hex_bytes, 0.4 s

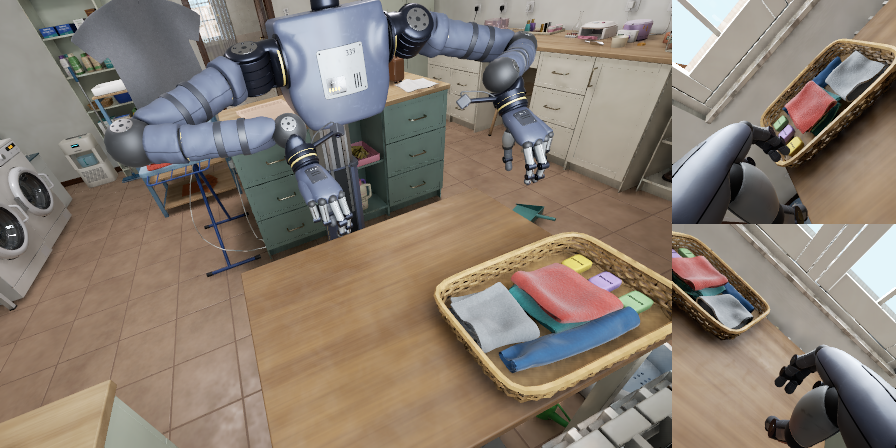R -59 401 538, 6 99 -12, 47 -14 -87, 35, tips 15 22 125, 24 72 126, 6 72 125, -10 40 66, -22 39 59. L 366 400 655, 9 99 -5, -21 7 97, 60, tips 15 -9 124, 24 -84 125, 6 -84 125, -10 -40 66, -21 -39 60. Base. Camera 584, -9 59 80, 99 15 0

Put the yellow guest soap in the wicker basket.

done
